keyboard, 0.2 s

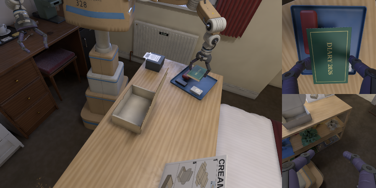R -495 465 711, 41 71 -57, -83 4 -55, 67, tips 0 -42 146, 0 41 146. L 418 634 808, 1 100 0, 77 -1 -63, 84, tips 0 53 146, 0 -48 147. Base. Camera 736, 5 73 68, 100 -7 0

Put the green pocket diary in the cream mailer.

L> a45 r3 s5 q2 x15
